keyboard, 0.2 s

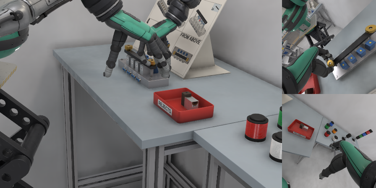R -5 280 850, 0 100 0, 98 0 18, 96, tips 15 -12 123, 21 106 124, 4 106 125, -13 107 122, -28 104 102. L 44 386 1276, 0 100 -1, 96 0 28, 17, tips 15 -30 124, 29 -62 125, 7 -62 125, -10 -43 56, -22 -42 51. Camera 466, 1 36 93, 100 -2 0

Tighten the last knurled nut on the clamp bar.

L> e1 x16 thumb 0 -3 -3 index -1 3 -2 middle 0 2 -1
